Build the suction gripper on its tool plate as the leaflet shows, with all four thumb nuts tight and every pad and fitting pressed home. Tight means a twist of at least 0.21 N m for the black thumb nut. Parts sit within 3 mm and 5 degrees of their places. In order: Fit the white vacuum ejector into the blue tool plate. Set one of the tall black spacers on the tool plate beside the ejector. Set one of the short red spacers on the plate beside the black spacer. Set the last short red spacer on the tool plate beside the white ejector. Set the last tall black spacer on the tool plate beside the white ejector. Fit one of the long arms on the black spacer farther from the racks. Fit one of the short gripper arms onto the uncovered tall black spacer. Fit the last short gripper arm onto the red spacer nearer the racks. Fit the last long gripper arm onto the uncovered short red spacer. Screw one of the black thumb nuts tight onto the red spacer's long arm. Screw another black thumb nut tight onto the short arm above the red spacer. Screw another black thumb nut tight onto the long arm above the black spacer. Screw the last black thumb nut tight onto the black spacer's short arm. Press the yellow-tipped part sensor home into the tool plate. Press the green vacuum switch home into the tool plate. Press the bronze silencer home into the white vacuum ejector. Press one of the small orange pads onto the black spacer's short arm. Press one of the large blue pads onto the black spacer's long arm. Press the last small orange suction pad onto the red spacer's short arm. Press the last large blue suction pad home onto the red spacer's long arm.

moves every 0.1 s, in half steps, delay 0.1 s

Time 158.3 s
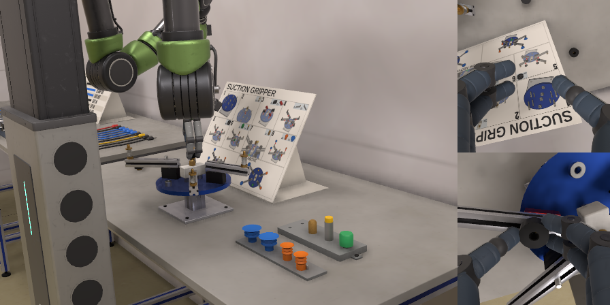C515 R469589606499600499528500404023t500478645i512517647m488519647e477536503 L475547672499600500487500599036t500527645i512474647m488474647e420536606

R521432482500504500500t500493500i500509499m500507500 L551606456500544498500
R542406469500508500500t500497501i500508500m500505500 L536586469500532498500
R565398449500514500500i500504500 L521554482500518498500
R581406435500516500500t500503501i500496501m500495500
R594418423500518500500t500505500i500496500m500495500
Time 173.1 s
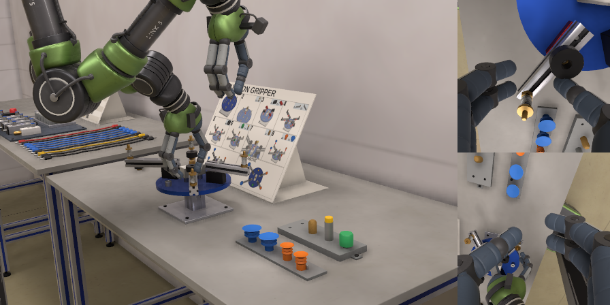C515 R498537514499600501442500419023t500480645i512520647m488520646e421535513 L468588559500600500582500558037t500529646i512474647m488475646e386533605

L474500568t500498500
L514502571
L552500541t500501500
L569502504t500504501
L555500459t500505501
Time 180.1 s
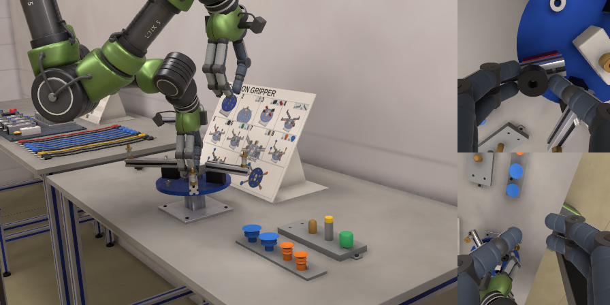C515 R497537515500600500442500419023t500480645i512520647m488520646e421535513 L472590569500600500518500598027t500523645i512479647m488478646e397529600

L498498500500488500500t500495500i500501499m500505500
Lt500501500i500500499m500505500
Lt500498499i500503499m500501500
Lt500488496i500511497m500507498
L498498501500522500500t500481492i500517495m500511495
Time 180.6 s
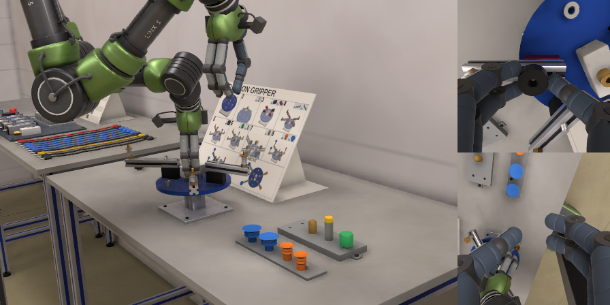C515 R497537515500600501442500419023t500480645i512520647m488520646e421535513 L472590569500600500503500600023t500521646i512480647m488483647e400528599

L498498501500562500500t500480491i500517494m500513494
L498498501498598500500t500481492i500517494
L496498501498618500500
L496498501500624498500t500480492i500518493m500513495
L496498501500624498500t500478490i500520492m500515494
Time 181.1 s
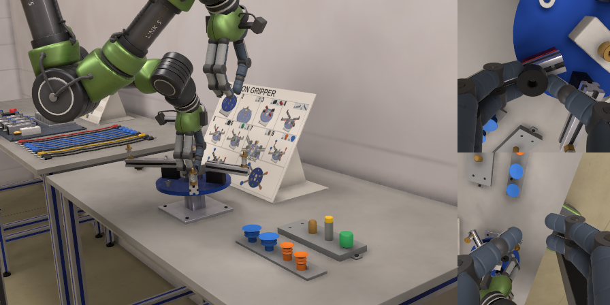C515 R497537515500600501442500419023t500480645i512520647m488520646e421535513 L472590569499600499548501588019t500519645i512481647m488484646e393531603

L496498501500624498500t500476488i500522491m500517493
L495498503499624498500t500475488i500523491m500518493
L495498503499624498500
L495496503499624498500i500522491
L497496503499602498500
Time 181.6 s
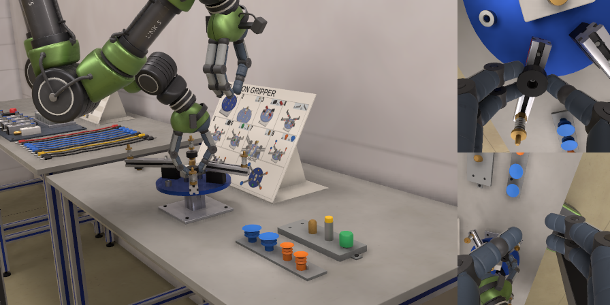C515 R497537515500600501442500419023t500480645i512520647m488520646e421535513 L472590569498600500599502515018t500518645i512482647m488484646e382535611

L497496503499564498500
hold
L499496504499508498500
hold
hold
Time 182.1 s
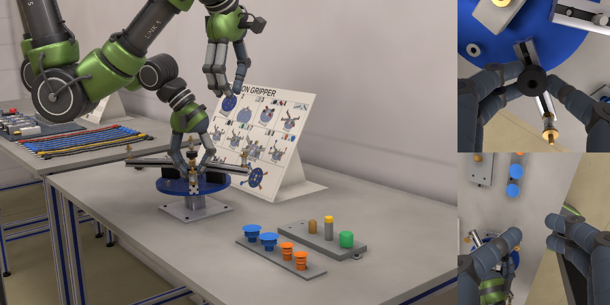C515 R497537515500600501442500419023t500480645i512520647m488520646e421535513 L472590568500600500595500469018t500518645i512482647m488484646e379535614

Lt500481492i500517494m500514494
L497494505t500493498i500506499m500505499
Lt500501500i500499500m500499500
L497498503500492500500t500502500i500498500m500498500
L497498503500458502500t500503499i500497499m500497499
L497500503500420502500t500503499i500496499m500496499
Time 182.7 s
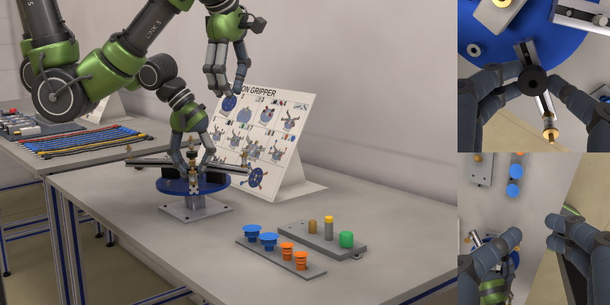C515 R497537515500600501442500419023t500480645i512520647m488520646e421535513 L472590569500600500595500470023t500521645i512480647m488482647e379535614

L498500501500390500500t500506500i500494500m500492500
L498500500500378498500t500507500i500495500
L500498500500376498500t500505501m500495501
L500498500502376499500t500501501
L500496500502374500500
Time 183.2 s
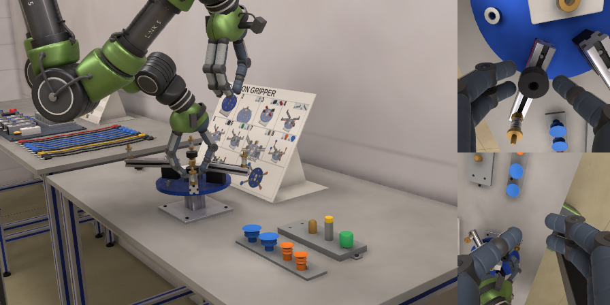C515 R497537515500600500442500419023t500480645i512520647m488520646e421535513 L472590569499600499591501541037t500528645i512474647m488475646e384534609

L498496500502374500500t500496500i500504500m500504500
L498496501502374500500t500495500i500505500m500505500
L498498501502382500500t500494500i500505500m500505500
L497498503501416502500t500495500i500505500m500505500
Lt500495500i500505500m500505500
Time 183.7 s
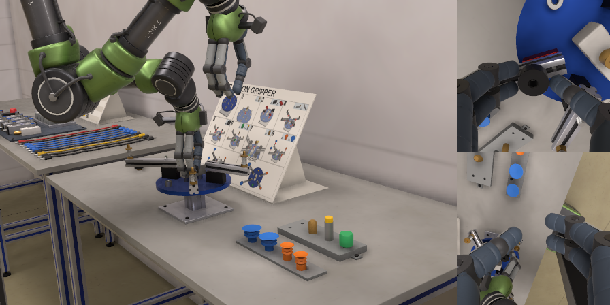C515 R497537515500600500442500419023t500480645i512520647m488520646e421535513 L472590569501600499522501598029t500524646i512478647m488478647e397530600

Lt500494500i500505500m500505500
Lt500500499i500501500m500505500
Lt500498499i500502499m500501499
Lt500489496i500509497m500508497
Lt500478491i500516494m500515494
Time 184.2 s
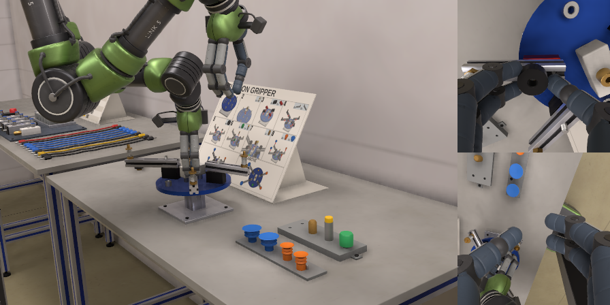C515 R497537515500600500442500419023t500480645i512520647m488520646e421535513 L472590569500600500503500600023t500522646i512480647m488482647e400528599

L498498501500506500500t500472487i500521492m500520492
L496498499500540500500i500521491
L496498499500580500500t500475488
L496498499500610498500m500519492
L496498501500622498500
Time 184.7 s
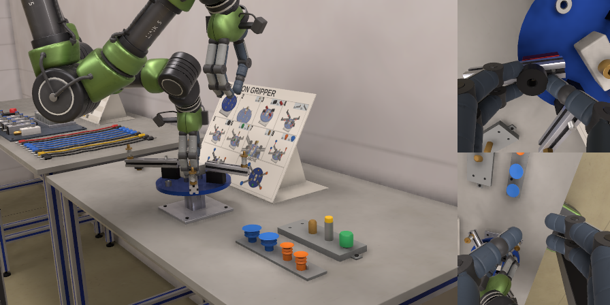C515 R497537515500600501442500419023t500480645i512520647m488520646e421535513 L473590569499600500522501597019t500519645i512482646m488484646e397530600

L496498501500626498500
L495498503500626498500
L495498503499626498500
L495498503499626498500
L495496505499626498500
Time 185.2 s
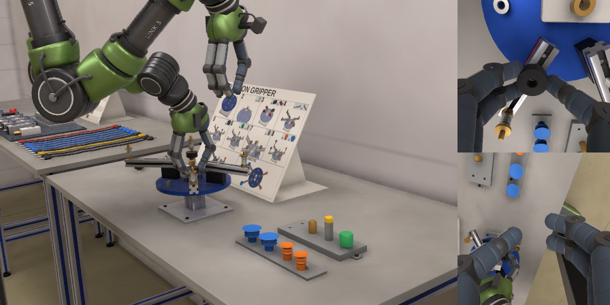C515 R497537515500600501442500419023t500480645i512520647m488520646e421535513 L473590568499600500591501541019t500519645i512482646m488484646e385534609

L495496505499618498500
L497496505499584496500
hold
hold
hold
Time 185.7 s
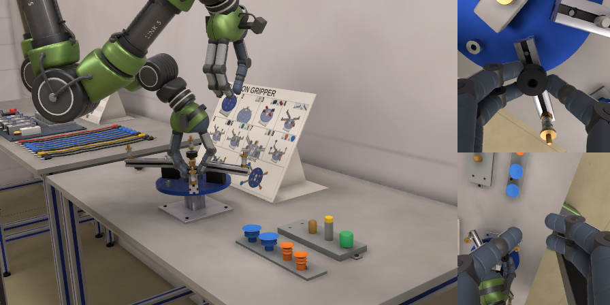C515 R497537515500600501442500419023t500480645i512520647m488520646e421535513 L472590568500600500596500471019t500519645i512482646m488484646e379535614

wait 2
Lt500487495i500511496m500510496
L499494506500500500500t500501500i500501500m500501500
Lt500501500i500499500m500499500
L499496506500494500500t500502500i500497500m500497500
L499498504500460500500t500502500i500496500m500496500
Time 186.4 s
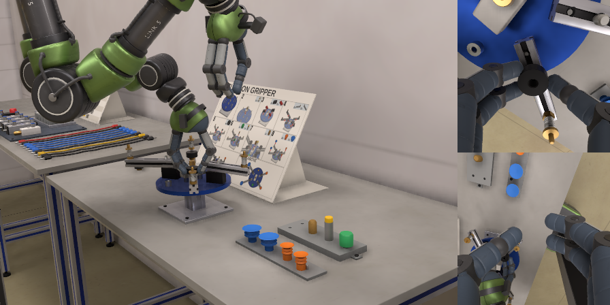C515 R497537515500600501442500419023t500480645i512520647m488520646e421535513 L472590568500600500595500469022t500521645i512481647m488483647e379535614

L497500503500420500500t500505500i500494500m500492500
L498500501500390500500t500506500m500492500
L498498500502378499500t500504500m500495500
L500498498502376499500t500501500
L500498498502376499500
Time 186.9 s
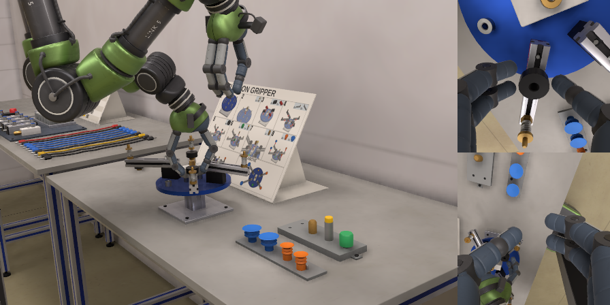C515 R497537515500600500442500419023t500480645i512520647m488520646e421535513 L472590569499600499597501524036t500528645i512475647m488474647e382535611

L500498500502374499500
L500496500502374500500t500496500i500504500m500504500
L500496502502374500500t500495500i500505500m500505500
L498496501502382500500t500495500i500505500m500505500
L498498501502418500500t500495500i500505500m500505500
